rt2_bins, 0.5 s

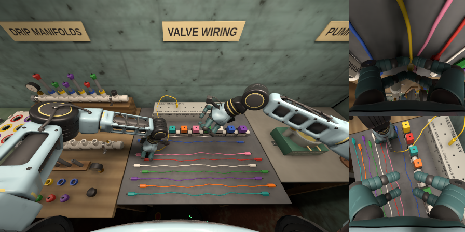R 438 -117 189, 15 57 -81, 96 -26 0, 22, tips 19 -19 109, 19 19 109, -19 19 109, -19 -19 109. L 395 155 1, -5 43 -90, -99 -11 0, 3, tips 19 16 107, 19 -3 107, -19 -5 111, -19 5 111. Base. Head 0 49. Camera 130 0 591, 66 0 -75, 0 -100 0

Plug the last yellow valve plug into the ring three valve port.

0 129 133 130 139 126 128 166 128 121 130 128 134 130 128 135 131 128 121 131 128 128 141 128 128 128 255 128 127 127 128 130 126 128 130 126 128 126 126 128 128 128 128 128
